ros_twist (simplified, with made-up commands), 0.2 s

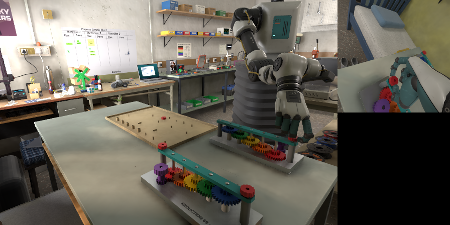R 652 -205 908, 0 -2 -100, 97 -25 0, 6, tips 8 33 107, 27 62 109, 6 45 71, -10 42 62, -21 40 56. Base. Camera 1184 -528 1160, -95 -4 -30, -4 100 -3

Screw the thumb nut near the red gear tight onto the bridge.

twist: {linear: {x: -0.002, y: 0.000, z: 0.001}, angular: {x: 0.00, y: 0.00, z: 0.00}}
gripper: {position: 0.000}
thumb: {thumb_x: 0.021, thumb_y: -0.006, thumb_z: -0.003}
index: {index_x: -0.010, index_y: 0.004, index_z: 0.002}
middle: {middle_x: 0.000, middle_y: 0.000, middle_z: 0.000}
ring: {ring_x: 0.000, ring_y: 0.000, ring_z: 0.000}
little: {little_x: 0.000, little_y: 0.000, little_z: 0.000}
cmd_vel: {linear: {x: 0.000, y: 0.000}, angular: {z: 0.00}}
